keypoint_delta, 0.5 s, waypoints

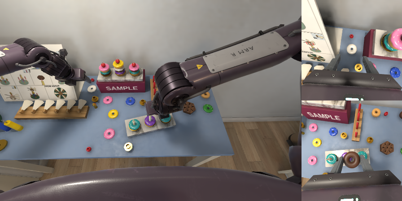R 29 480 278, -10 91 41, 97 -1 25, 51. L -363 512 462, -2 90 43, 100 -1 6, 70. Base. Head -2 56. Camera 634, 0 83 55, 100 0 0

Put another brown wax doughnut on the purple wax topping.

R470506497504499501495500499 L501499500 B500500500
